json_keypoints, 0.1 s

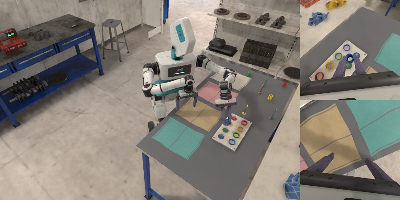R 438 -52 921, 0 0 -100, 0 -100 0, 128. L 696 141 959, 57 -6 -82, -11 -99 0, 29. Base. Camera 1481 -596 2052, -72 18 -67, 26 97 -2
{"right": {"points": [437.5, -51.7, 1041.4, 437.6, 22.1, 921.3, 437.5, -125.9, 921.5]}, "left": {"points": [627.6, 148.8, 1057.8, 692.8, 117.2, 959.1, 698.2, 165.6, 959.2]}, "base": [0.0, 0.0, 0.000]}

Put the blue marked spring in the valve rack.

{"right": {"points": [437.5, -51.8, 1041.3, 437.5, 22.2, 921.3, 437.5, -125.8, 921.4]}, "left": {"points": [648.6, 126.5, 1042.8, 713.9, 95.6, 944.8, 720.1, 136.3, 944.7]}}
